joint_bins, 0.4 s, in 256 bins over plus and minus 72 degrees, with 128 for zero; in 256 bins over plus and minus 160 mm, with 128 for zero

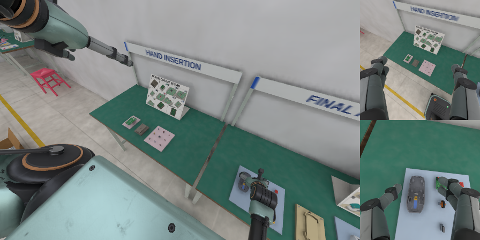R joints -13 -8 106 -12 -53 84, 496 -217 104, 64 -8 -76, 4 -99 13, 75, tips 0 -47 145, 12 46 147, -12 46 147. L joints 54 146 142 -60 71 -39, 306 381 699, 63 37 -68, 39 -91 -13, 126, tips 0 75 145, 12 -74 147, -12 -74 147. Torso joints 872. Base. Head 29 48. Camera 121 43 823, 58 31 -75, 48 -88 0

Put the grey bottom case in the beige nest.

128 128 128 128 128 128 154 128 128 128 128 128 128 128 128 128 128 127 128 127 129 129 255 128 128 128 128 128 128 128 128 128 128 129 139 128 128 128
